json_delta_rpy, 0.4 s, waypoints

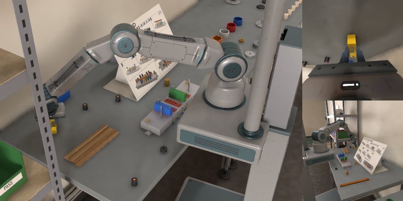R 683 260 37, 26 -36 -90, 81 58 0, 21. Base. Camera -196 1277 1148, 32 -72 -62, -92 -40 0

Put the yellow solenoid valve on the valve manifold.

{"arm": {"position": {"x": -2.5, "y": -0.8, "z": 7.8}, "rotation": {"roll": 0.0, "pitch": 0.0, "yaw": -1.0}, "grip": 0.00}}
